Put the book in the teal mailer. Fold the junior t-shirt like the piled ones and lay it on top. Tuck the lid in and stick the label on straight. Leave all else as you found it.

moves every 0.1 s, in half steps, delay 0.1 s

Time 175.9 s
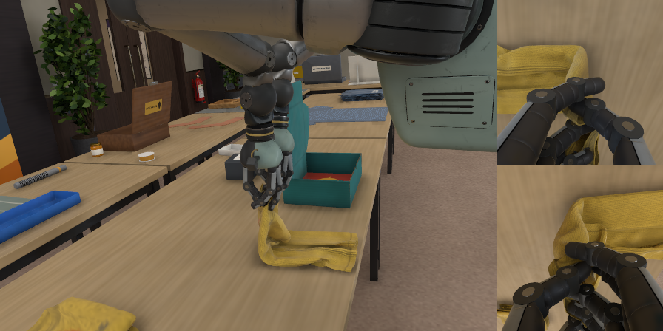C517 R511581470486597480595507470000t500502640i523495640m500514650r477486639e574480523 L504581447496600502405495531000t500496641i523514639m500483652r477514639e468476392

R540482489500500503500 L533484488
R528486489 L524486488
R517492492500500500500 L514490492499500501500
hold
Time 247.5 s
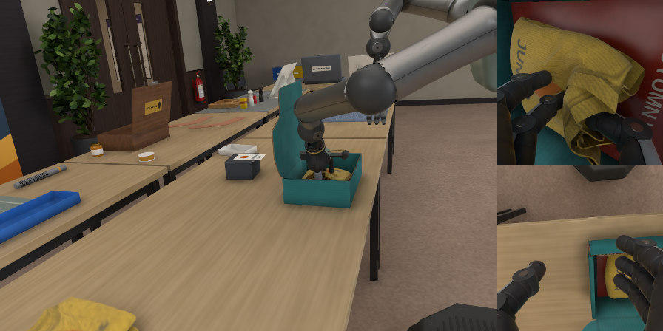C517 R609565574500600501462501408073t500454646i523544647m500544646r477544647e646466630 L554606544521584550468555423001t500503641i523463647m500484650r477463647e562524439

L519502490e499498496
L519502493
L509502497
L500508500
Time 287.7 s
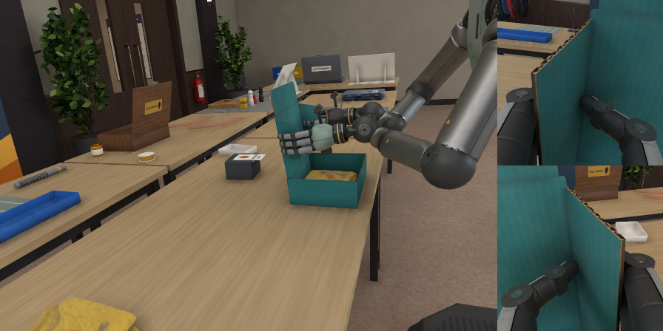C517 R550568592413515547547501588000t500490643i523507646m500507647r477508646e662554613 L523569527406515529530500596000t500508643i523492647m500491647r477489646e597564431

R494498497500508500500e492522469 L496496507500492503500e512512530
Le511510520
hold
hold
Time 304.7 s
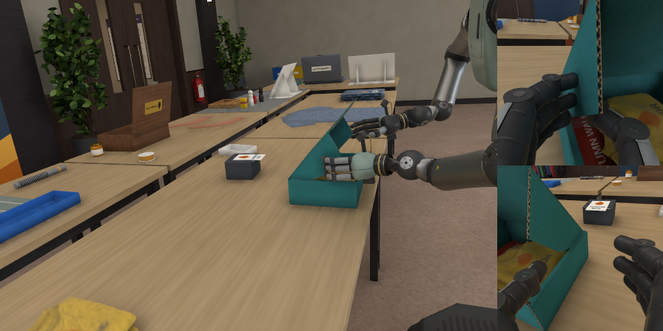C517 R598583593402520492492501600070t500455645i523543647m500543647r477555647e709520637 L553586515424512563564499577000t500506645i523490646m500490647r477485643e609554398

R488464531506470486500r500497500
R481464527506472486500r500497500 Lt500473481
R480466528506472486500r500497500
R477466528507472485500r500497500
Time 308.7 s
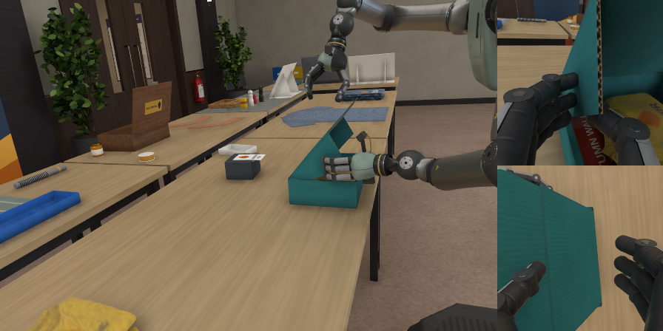C517 R558539550466588467410480538072t500454645i523544647m500544647r477545647e633483626 L553586515424512563564499577000t500506645i523490647m500490647r477485643e609554399

R533520477
R533524479
R524522488
R521518493
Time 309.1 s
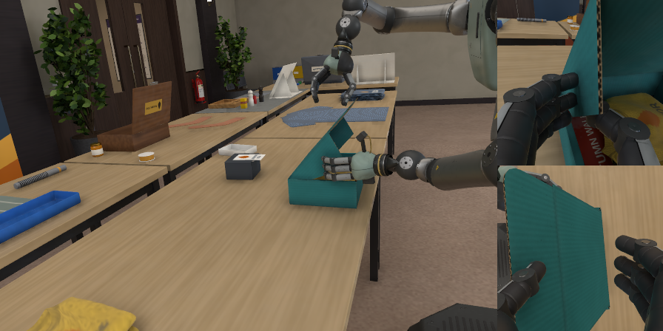C517 R563542546466588467410480538072t500454645i523544647m500544647r477545647e633485626 L553586515424512564564499577000t500506645i523490647m500490647r477485643e609554399

R520516495
R520516495
R517516495t500498500
R517520495
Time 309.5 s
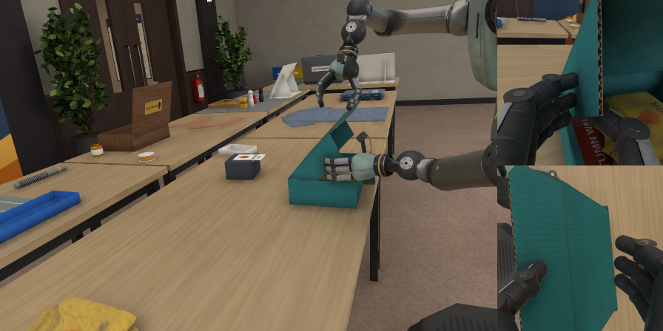C517 R566546545466588467410480538070t500456645i523544647m500544647r477545647e634488627 L553586515424512564564499577000t500506645i523490647m500490647r477485643e609554399

R517524495t500496500
R516526496
R514528497t500495500
R514528497501500501500
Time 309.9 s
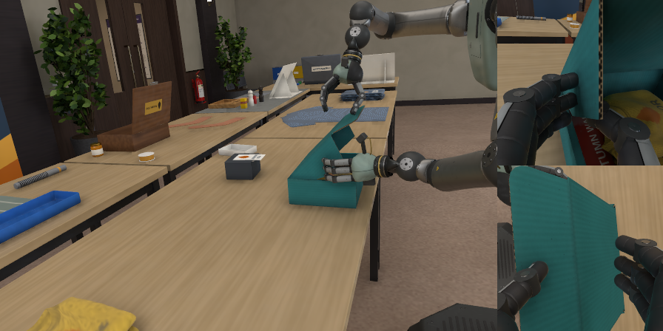C517 R569549544466588466410480538070t500457645i523544647m500544647r477545647e635490628 L554587515424513564564500577000t500506645i523490647m500490647r477485643e609554399

R513528499t500494500
R511528500
R508526500
R507520499t500493501
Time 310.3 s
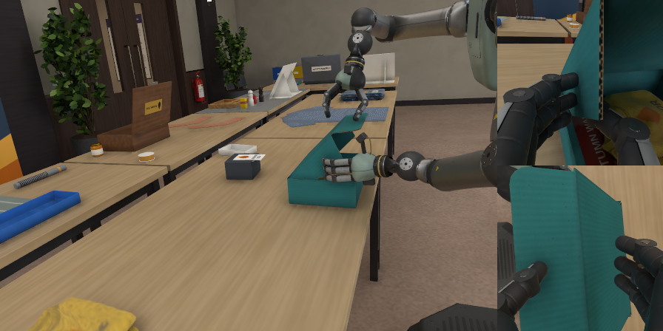C517 R571554543466588466410480539070t500456645i523544647m500544647r477545647e636493628 L554587515424513564564499577000t500506645i523491647m500490647r477485643e609554399

R506516500e501504501
R506512500t500493500
Rt500494500
Lt500472480i500514496m500521489
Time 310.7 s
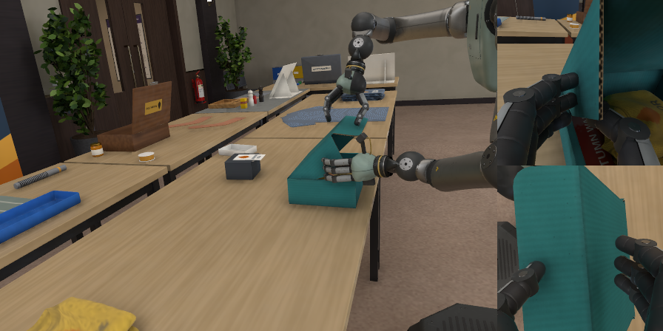C517 R571557543466588466410480539073t500454645i523544647m500544647r477545647e636494628 L553587515424513564564499577000t500506645i523490647m500490647r477485643e609555399

hold
R503504500t500497500
R501510501
R501518504t500498500
R500520503
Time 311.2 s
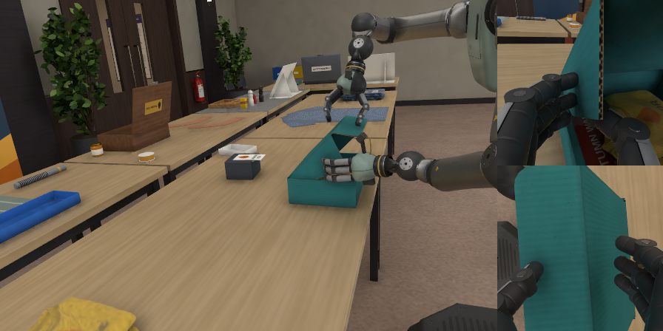C517 R571558543466588466410480539074t500452645i523544647m500544647r477545647e636495628 L553587515424513564564500577000t500506645i523490647m500490646r477485643e609555399

R497520503t500499500
R494520503
R493520504t500501500
R491520505500500500500
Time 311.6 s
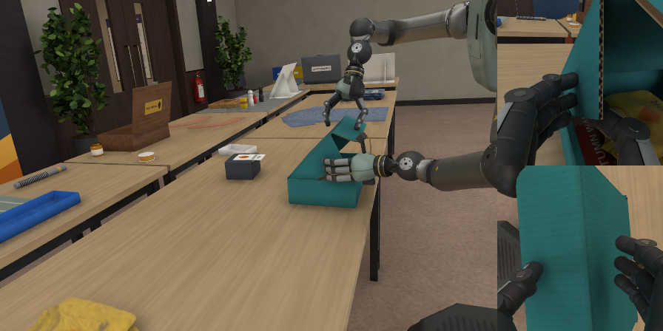C517 R570561544466588466410480539075t500451645i523544647m500544647r477545647e636497628 L553587515424513564564500577000t500506645i523490647m500490646r477485643e609555399

R489522505500500497500t500502500
R487520507499500496500t500503500
R487516507497500494500
R486516505499500493500t500504500
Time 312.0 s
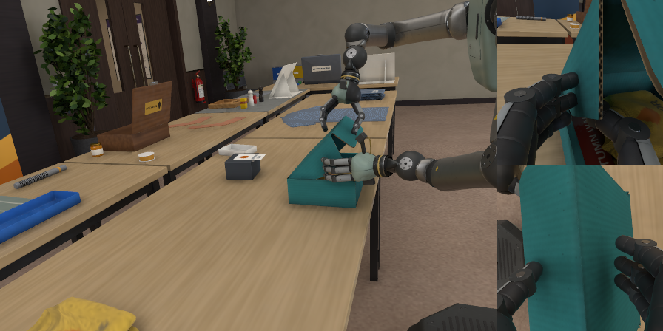C517 R568565545469589465409483539075t500451645i523544647m500544647r477545647e635499627 L553587515424513564564500577000t500506645i523490647m500490646r477485643e609555399

R486516505499500493500t500505500
R487514507497500494500
R489512508497500494500t500505501
R491510505497500494500t500506501
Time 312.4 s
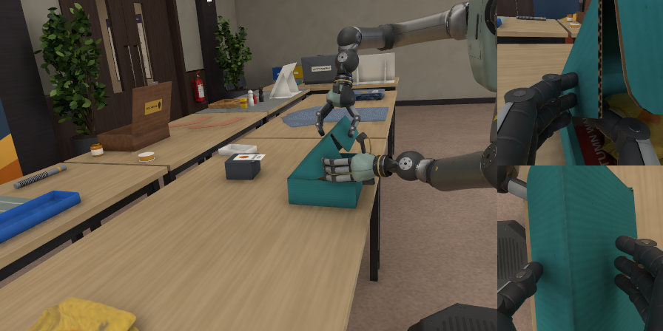C517 R565568546475589463408490539075t500451645i523544647m500544647r477545647e634500626 L553587515424513564564499577000t500506645i523490647m500490646r477485643e609555399

R494508506
R497504503501500499500t500506500
Rt500506500
hold
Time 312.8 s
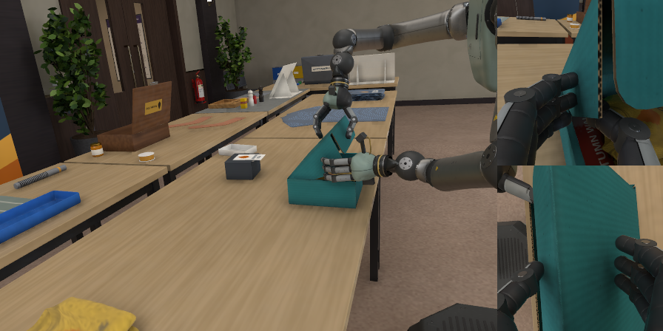C517 R564570546478590462408494539073t500453645i523544647m500544647r477545647e632501625 L553587515424513564564500577000t500506645i523490647m500490646r477485643e609555399

R500502503
Rt500503500i500498500m500498500r500498500
Rt500501500i500495500m500495500r500495500
Rt500501500
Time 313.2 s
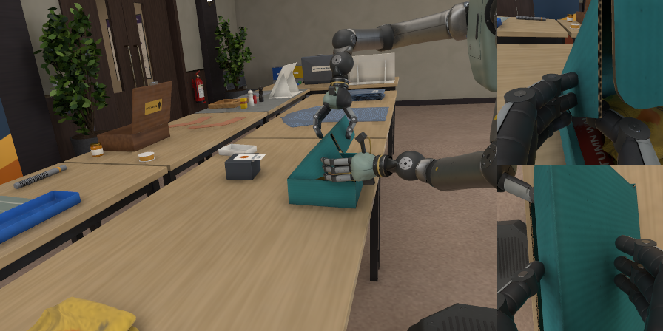C517 R564570546478590462408494539072t500453645i523543647m500543647r477544647e632501625 L553587515424513564564499577000t500506645i523490647m500490646r477485643e609555399

Rt500504500i500499500m500499500r500499500
Rt500507500i500499500m500499500r500499500
hold
hold
Li500515494m500520490
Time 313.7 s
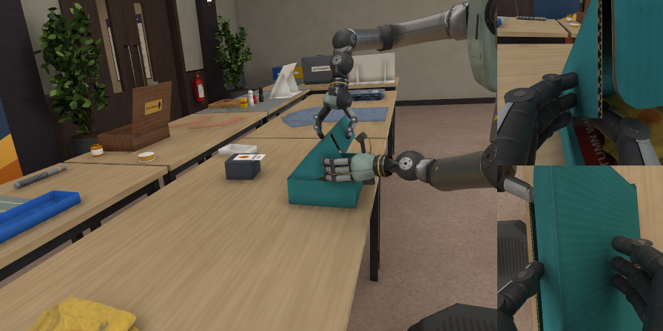C517 R564570546478590462408494539069t500454645i523540647m500540647r477541647e632501625 L553587515424513564564499577000t500506645i523490647m500490646r477485643e609555399

hold
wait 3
Lt500485492i500508498m500511496
Lt500501500i500501500m500501500
Li500499500m500499500r500499500
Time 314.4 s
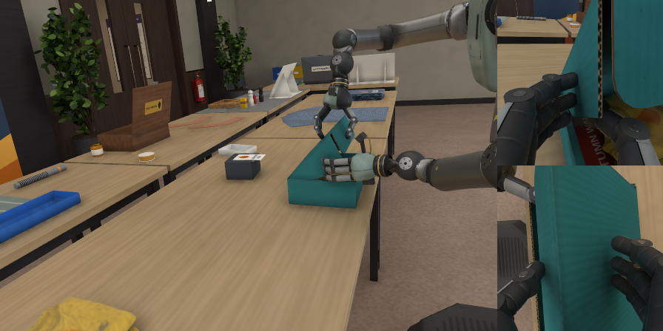C517 R564570546478590462408494539068t500454645i523540647m500540647r477541647e632501625 L553587515424513564564500577000t500506645i523490647m500490647r477485643e609555399

hold
Lt500500499i500499499m500500499r500498500
Lm500499499r500498500
Lt500505499i500496499m500496499r500494500
Lt500513499i500492500m500491500r500489502
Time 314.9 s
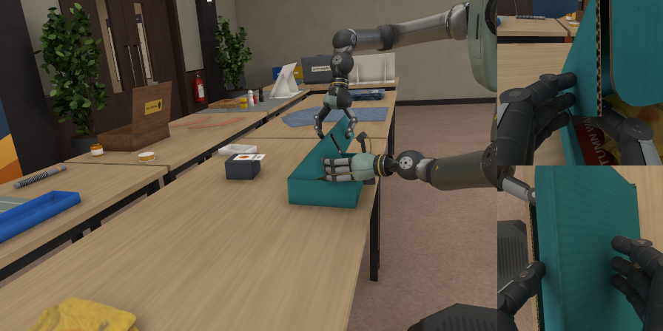C517 R564570546478590462408494539067t500455645i523540647m500540647r477541647e632501625 L554587515424514564564500576003t500508645i523487647m500487646r477483643e608554398

Lt500516499i500490500m500489500r500485503
Lt500515500i500490500m500489501r500484503
Lt500513500i500490499m500489500r500485501
Lt500510500i500492500r500489500
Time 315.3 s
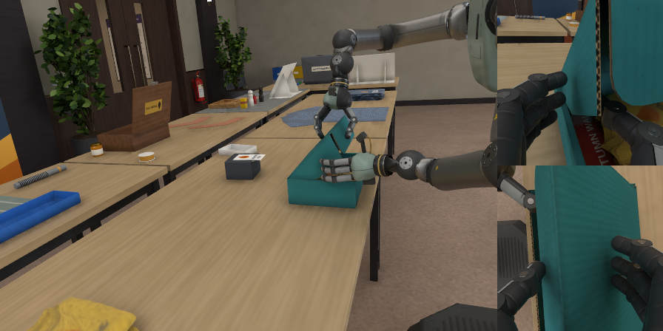C517 R564570546478590462408494539067t500455645i523540647m500540647r477541647e632501625 L554587515424514564565500576030t500524645i523477647m500476647r477466646e608554398

Lt500506500m500496500r500494500
Lr500499500
hold
Lr500502500
Lr500503500
Lr500503500
Lr500503500
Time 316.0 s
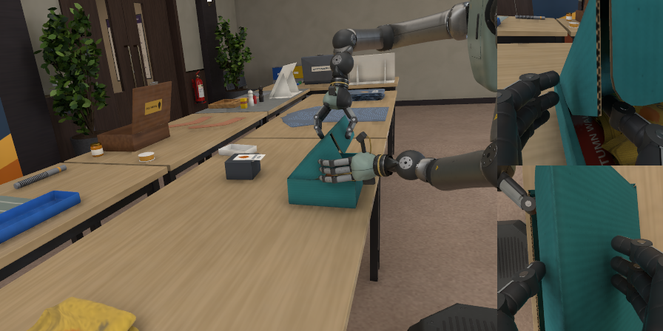C517 R564570546478590462408494539067t500455645i523540647m500540647r477541647e632501625 L554587515424514564565500576043t500531645i523470647m500470647r477461646e608554398

Lr500503500
L507498496r500503500
L517496489r500503500
L530498479r500503500e506488483
L542498468r500504500
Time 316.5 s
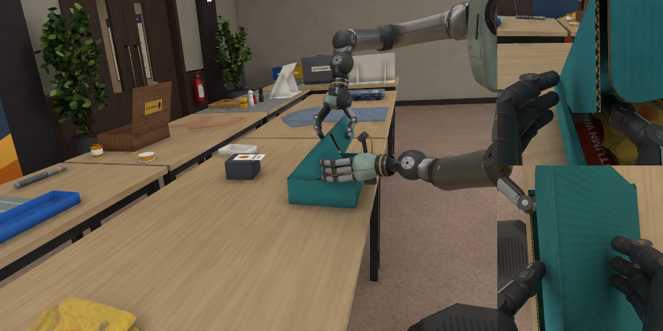C517 R564570546478590462408494539067t500455645i523540647m500540647r477541647e632501625 L555587514424514564565500576043t500531645i523470647m500470647r477464646e609554397

L542498460500502500500
L533498457499506499500r500503500
L514498454499510499500r500503500
L495498446497514497500
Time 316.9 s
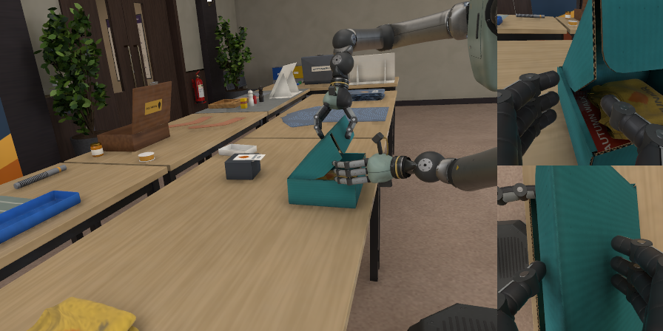C517 R564570546478590462408494539067t500455645i523540647m500540647r477541647e632501625 L563586506426514565566500575043t500531645i523470647m500470647r477468646e612548390

L483498442496516496500
L476496443496518496500
L476494446496520496500
L475490451493520496500
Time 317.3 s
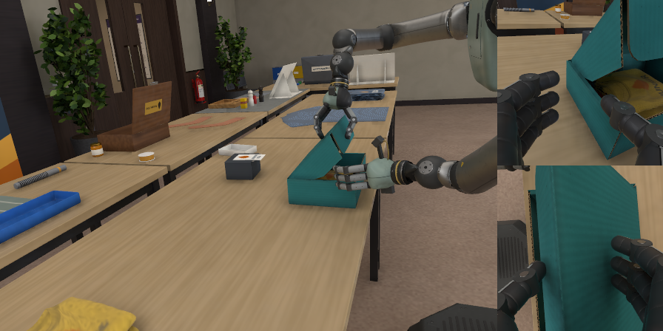C517 R564570546478590462408494539067t500455645i523540647m500540647r477541647e632500625 L559586493436519574575500566043t500531645i523470647m500470647r477470646e607527377

L475488466490522496500
L472482488486524494500
L469480502482524493500
L470480507480526491500
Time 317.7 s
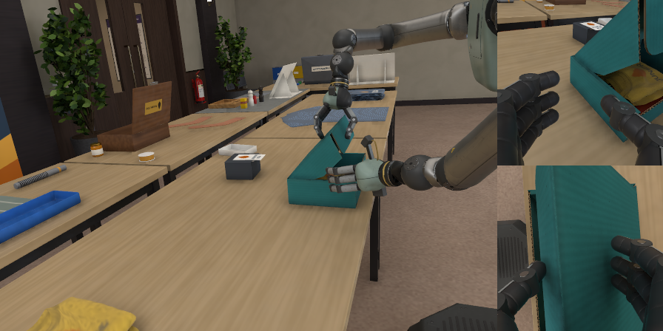C517 R564570546478590462408494539067t500455645i523540647m500540647r477541647e632500625 L554584487448526581584501554043t500531645i523470647m500470647r477470646e605515374

L469482505480528491500
L469482505479526493500
L470480507479526493500
L469478505480526491500
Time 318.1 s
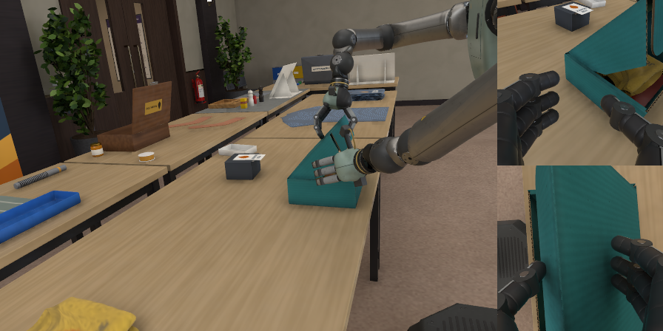C517 R564570546478590462408494539067t500455645i523540647m500540647r477541647e632500625 L548581488466541585593503537043t500531645i523470647m500470647r477470646e602506373

L470480504480526491500
L470480507480528491500
L474480511480528494500
L483482514479526498500
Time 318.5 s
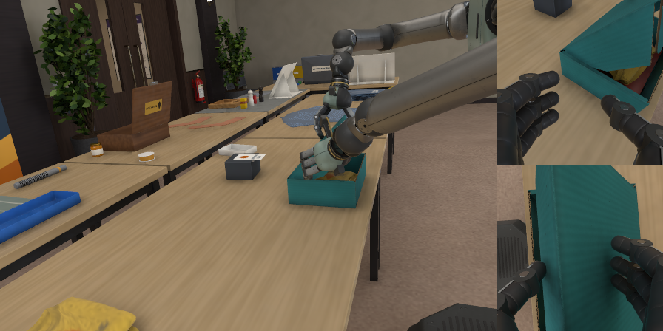C517 R564570546478590462408494539067t500455645i523540647m500540647r477541647e632500625 L541577489485554583598501517043t500531645i523470647m500470647r477470646e597506376

L488486517479526501500
R500500503 L490486518477526502500
L491486520477526502500
L491486520477526502500e442504555
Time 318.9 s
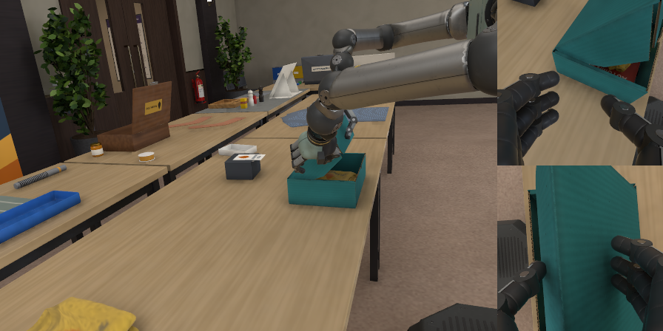C517 R564570546478590462408494539067t500455645i523540647m500540647r477541647e632500625 L538574492500566575600502498043t500531645i523470647m500470647r477470646e588510383

L491488520479526501500e439498561
L490488518479526501500
L491488517479522501500
L494488514484516501500
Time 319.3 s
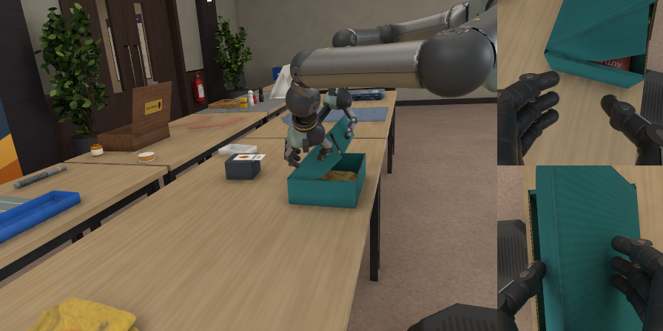C517 R564570546478590462408494539067t500455645i523540647m500540647r477541647e632501625 L535572496513577563598501478043t500531645i523470647m500470647r477470646e576510395

L500494508490512501500
L501496504
hold
hold
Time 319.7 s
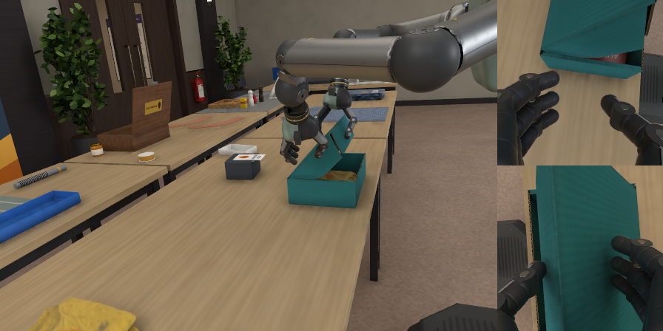C517 R564570546478590462408494539067t500455645i523540647m500540647r477541647e632501625 L534571498518582555595500469043t500531645i523470647m500470647r477470646e571509403

Rt500507500i500497500m500498500r500497500
hold
L503500503
hold
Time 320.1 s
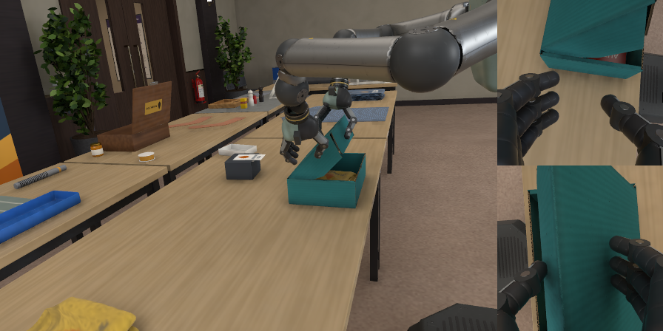C517 R564570546478590462408494539064t500457645i523538647m500538647r477540647e632501625 L534571498518582555595500469043t500531645i523470647m500470647r477470646e571509403

hold
Rr500497500
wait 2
R504502501500500503500
R506506500501500507500
R510510499503500509500
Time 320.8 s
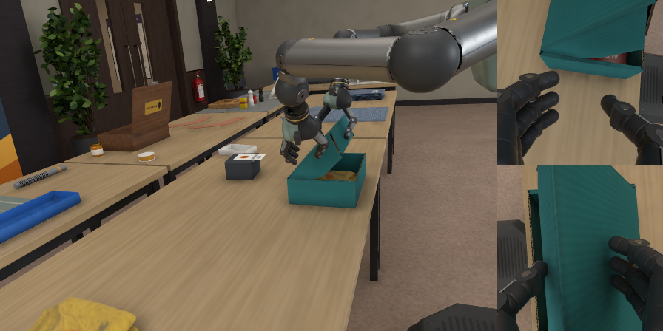C517 R564570546477590462408493539063t500457645i523537647m500538647r477540647e633501625 L534571498518582555595500469043t500531645i523470647m500470647r477470646e571509403

R511514497505500511500t500504500
R513520496505502514500t500503500i500501500r500498500
R516524496507502516500t500501500e513512507
R517524495508500517500m500501500r500499500
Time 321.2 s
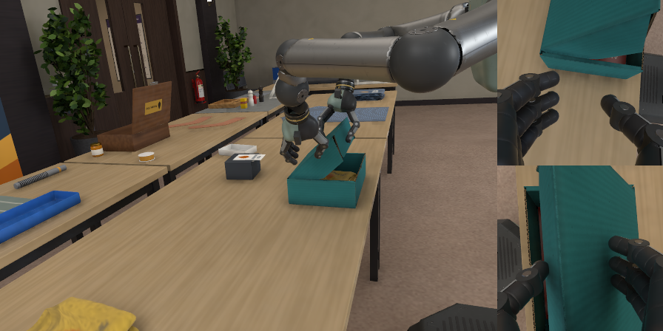C517 R566572545470589465409484539062t500458645i523537647m500538647r477540647e635503627 L535571498518582555595500469043t500531645i523470647m500470647r477470646e571509403

R516524496507500519500t500501500i500501500
R514524497507500519500r500498500
R514524497507500519500t500503500m500499500r500497500
R513524499507500516500t500505500i500499500r500496500
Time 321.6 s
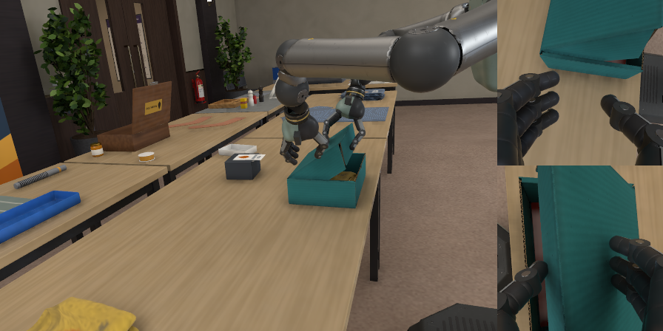C517 R569577544459586470412471537064t500457645i523538647m500538647r477541647e638506628 L535571498518582555595500469043t500531645i523470647m500470647r477470646e571509403

R511522500505500514500t500506500i500498500m500497500r500495500
R508516500505500511500
R507514499504502510500
Rr500496500
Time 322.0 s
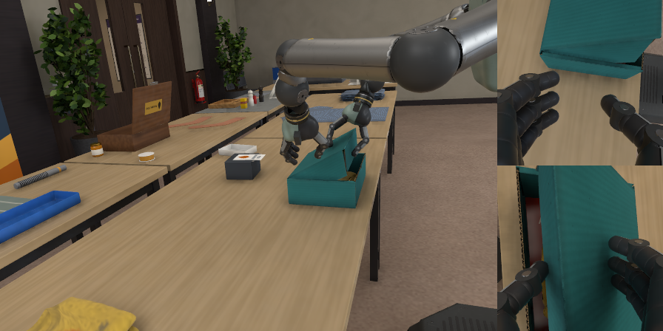C517 R571581544450583473415461536061t500458645i523537647m500536647r477541647e641511629 L535571498518582555595500469043t500531645i523470647m500470647r477470646e571509403

Rt500503500m500501500
R501502501t500502500i500501500r500497500
R501502501500500500500t500501500
Rm500502500r500498500
R501506501501500504500t500501500i500501500
